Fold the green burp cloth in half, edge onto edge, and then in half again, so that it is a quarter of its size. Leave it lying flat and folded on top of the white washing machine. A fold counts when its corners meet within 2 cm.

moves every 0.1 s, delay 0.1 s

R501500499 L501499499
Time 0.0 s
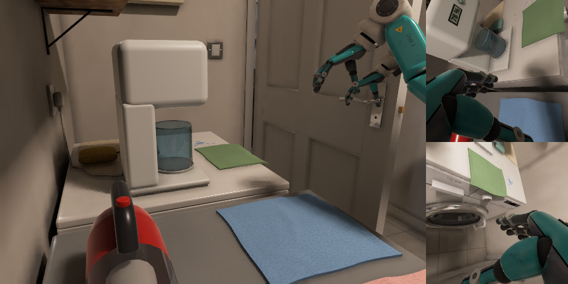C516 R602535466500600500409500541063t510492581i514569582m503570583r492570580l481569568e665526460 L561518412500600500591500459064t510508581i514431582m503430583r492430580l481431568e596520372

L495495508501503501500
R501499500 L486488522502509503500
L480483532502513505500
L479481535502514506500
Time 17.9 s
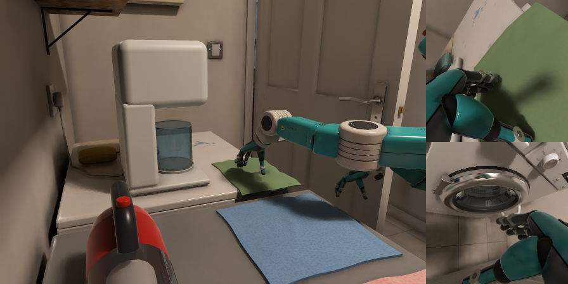C516 R603606466506600497409507541063t510492581i514569582m503570583r492570580l481569568e665592459 L524575446499600502560502420064t510507582i514431582m502431583r492430580l482431567e567541388

L502499499
L503498497t500493501i500506501m500505500r500506500l500504502
L507494489504504503500t500488501i500512501m500512500r500512500l500509504
L511490480508509505500t500486501i500513501r500512500l500510504e496499462
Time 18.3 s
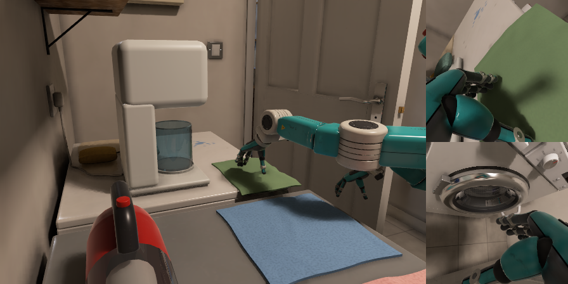C516 R603606466506600497409507541063t510492581i514569582m503570583r492570580l481569568e665592459 L524574445498600502559503419061t510504582i514434583m502433583r492433580l482434569e566541384

L513490474510511506500t500489500i500511500m500511500r500512500l500511502
L513494473511511506500t500496500i500501500m500501500r500505500l500503500
L513498474512510506500t501477496i500511499m500507499r500506500l500504499
L513501475512509506500t500496500i500501500m500501500
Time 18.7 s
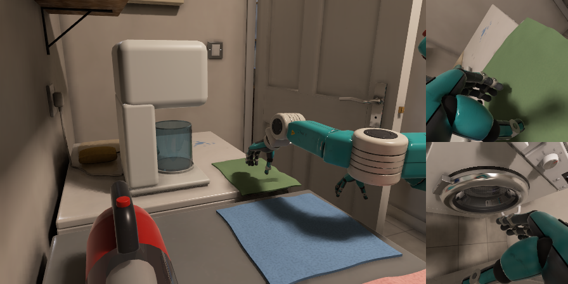C516 R603605466506600497409507541063t510492581i514569582m503570583r492570580l481569568e665593459 L529571435491598518545520413038t510492582i514445583m502444583r492446580l482445572e567543365

L513504475513508505500t502476492i500515497m501510498
L512506476512508505500t499508501i500499500m500502500
L508504485507505503500
Lt499514503
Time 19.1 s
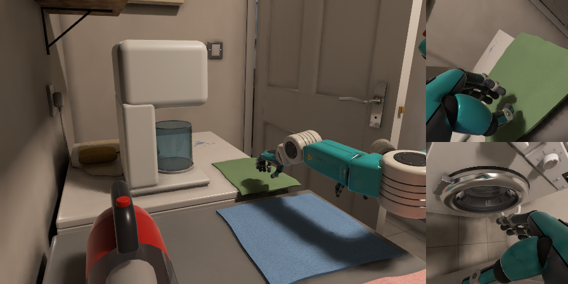C516 R603605466506600497409507541063t510492581i514569582m503570583r492570580l481569568e665593459 L533573426486592536532538414017t510479581i514453582m503451582r492449580l482447572e572548352

L502500500
L502500501500500500500
hold
hold
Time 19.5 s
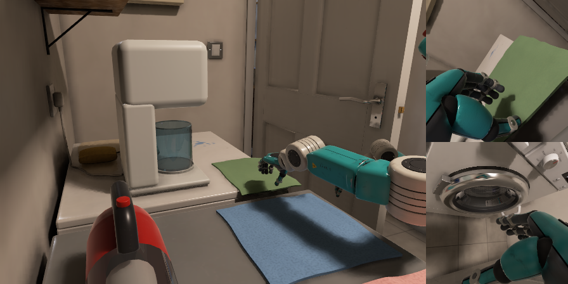C516 R603606466506600497409507541063t510492581i514569582m503570583r492570580l481569568e665593459 L533573425486592537532539414030t510489582i514449583m502449582r492449580l482447572e572548352

hold
L501499500
L501504500502501501500
L501513501507502503500
L500517501508501503500
L500515501
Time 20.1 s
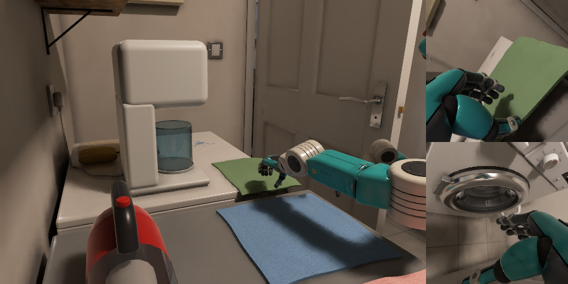C516 R603606466506600497409507541063t510492581i514569582m503570583r492570580l481569568e665593459 L533575426485590541530544415030t510489582i514449583m502449582r492449580l482447572e572550352

L500510503
L500504506
L500499506
L500495505
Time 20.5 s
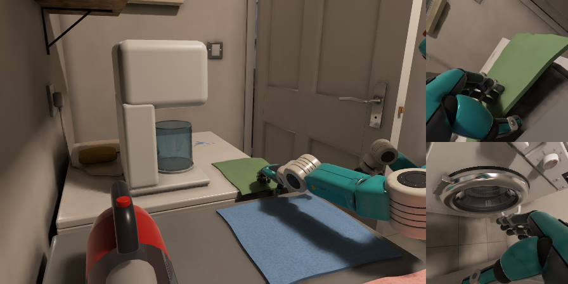C516 R603606466507600497409507541063t510492581i514569582m503570583r492570580l481569568e665593459 L533580427484588544529547417030t510489582i514449583m502449582r492449580l482447572e572553353

L500494503
hold
L502498501
hold
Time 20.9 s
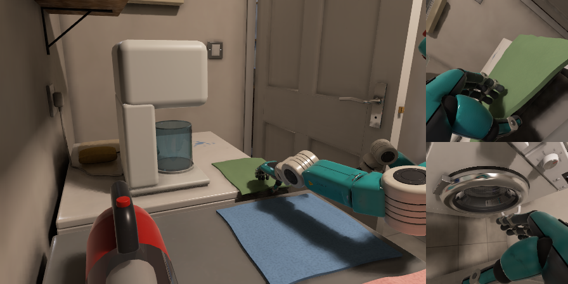C516 R603606466506600497409507541063t510492581i514569582m503570583r492570580l481569568e665593459 L532579428484588544529547417030t510489582i514449583m502449582r492449580l482447572e572553354

hold
hold
Lt500493500i500506500m500505500r500505500l500506500
hold
Lt500493500i500506500m500505500r500505500l500506500
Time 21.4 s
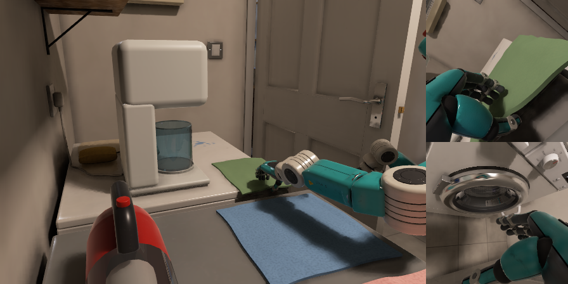C516 R603606466507600497409507541063t510492581i514569582m503570583r492570580l481569568e665593459 L532579429484588544529547417022t510485582i514453583m502453583r492452580l482452572e572553354

Lt500494500i500506500m500505500r500505500l500505500
Lt500495500i500506500m500505500r500505500l500505500
Lt500495500i500506500m500505500r500505500l500505500
Lt500494500i500506500m500505500r500505500l500505500
